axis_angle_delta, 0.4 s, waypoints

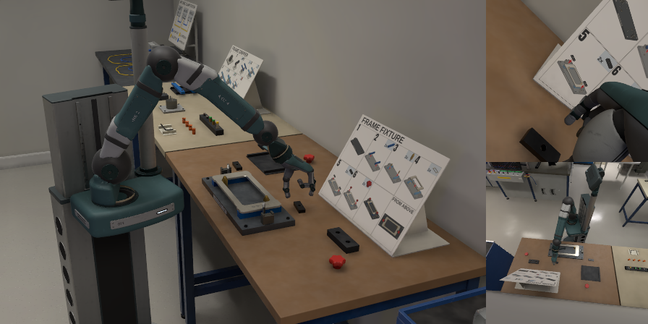R 333 498 55, 6 -3 -100, 42 91 0, 40, tips 15 9 124, 15 84 125, 6 44 75. Base. Camera 1524 -570 807, -75 54 -38, 58 81 0

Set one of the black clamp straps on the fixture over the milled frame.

position: 0.0 0.0 -1.1; rotation: -0.47 0.18 0.86 0.3; gripper: 2.5; thumb: 0.0 0.8 0.0; index: 0.0 -0.8 0.0; middle: 0.0 0.0 0.0
base: 0.0 0.0 0.0
